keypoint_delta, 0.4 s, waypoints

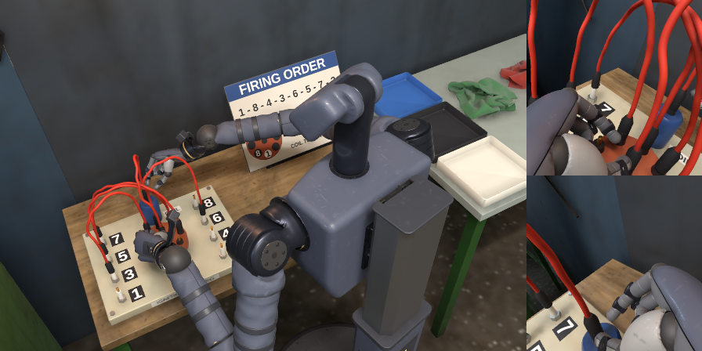R -394 1058 1068, -44 66 -61, -83 -4 56, 7, tips 18 32 124, 16 63 126, 7 45 62, -10 44 56, -22 42 51. L -356 1074 891, 6 63 78, 99 5 -12, 6, tips 16 -34 123, 16 -66 125, 7 -45 62, -10 -43 56, -22 -42 50. Base. Camera 1218, -4 70 71, 100 6 0

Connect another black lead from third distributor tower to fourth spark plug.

R582481535509514510497515523t498493501i500506500m499498510r500498506l501497506 L458440480547509476532511492t499509501i500497500m500501509r500504507l501503506 B500500500
